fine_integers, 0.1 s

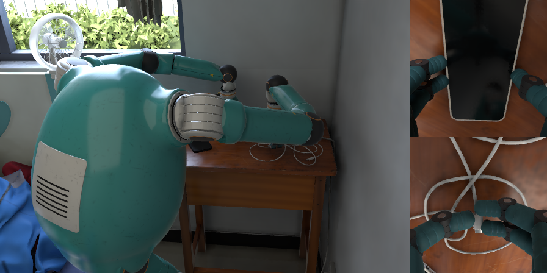R 549 -189 773, 0 0 -100, -78 -62 0, 2, tips 0 -12 129, 12 4 131, -12 10 131. L 581 28 762, 0 0 -100, 89 -45 0, 68, tips 0 45 145, 12 -41 147, -12 -41 147. Base. Camera -654 -791 1585, 69 53 -50, 58 -81 -5
54920,-18918,77319,-28283,13658,59,223,0,-1242,12947,1151,417,13086,-1152,965,13052,58081,2832,76195,-26716,-16514,-65,6842,0,4453,14521,1152,-4116,14662,-1151,-4082,14657,0,0,0

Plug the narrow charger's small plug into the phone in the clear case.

54457,-16534,78719,-26425,16852,152,0,0,-792,12723,1151,150,12913,-1151,563,12846,58073,2854,76182,-26700,-16504,-37,5386,0,1296,13836,1152,-1713,14262,-1151,-1414,14166,8,-1,4
